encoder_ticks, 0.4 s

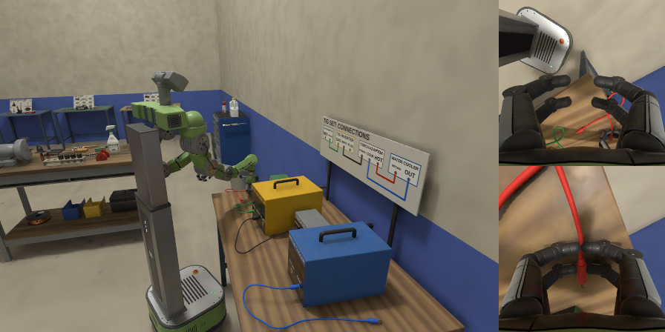R joints -20 25 23 46 142 114 127, 576 -19 0, 0 0 -100, 82 57 0, 0, tips 18 -8 130, 18 7 130, -18 12 129, -18 -14 129. L joints -6 -54 71 100 70 -159 -76, 318 175 115, 0 0 -100, 88 47 0, 30, tips 18 23 131, 18 -23 130, -18 -23 131, -18 23 131. Torso joints 744. Base. Camera -517 -1442 877, 57 75 -35, 79 -61 -2
1823,2331,2307,2567,3667,3349,3496,0,18,-8,130,18,7,130,-18,12,129,-18,-14,129,1984,1435,2855,3184,2845,236,1178,30,18,23,131,18,-23,130,-18,-23,131,-18,23,131,744,0,0,2048

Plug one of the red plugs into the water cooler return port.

1821,2256,2399,2625,3602,3463,3439,0,18,11,115,18,-22,106,-18,-14,109,-18,14,109,1984,1434,2855,3186,2845,236,1178,30,18,23,130,18,-23,131,-18,-23,131,-18,23,131,744,0,0,2048
